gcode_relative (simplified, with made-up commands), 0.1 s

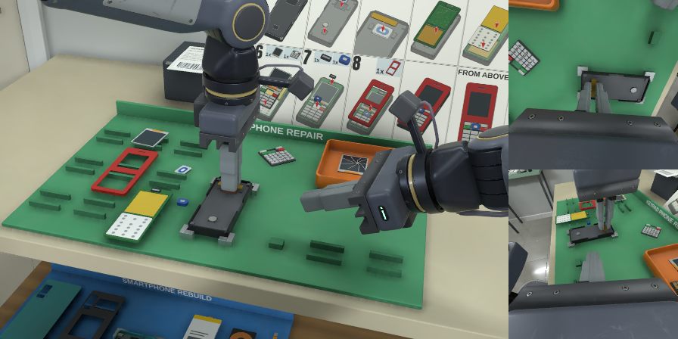R 494 107 60, -21 86 -45, 97 24 0, 0. L 495 239 36, 0 0 -100, -91 -41 0, 7. Camera -16 -212 468, 66 53 -52, 64 -77 2

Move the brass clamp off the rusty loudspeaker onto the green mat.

T1 G91 G1 X0.0 Y0.0 Z0.0 A0.0 B0.0 C0.0 S0.9
T2 G91 G1 X-1.9 Y3.0 Z2.1 A0.0 B0.0 C0.0 S5.4
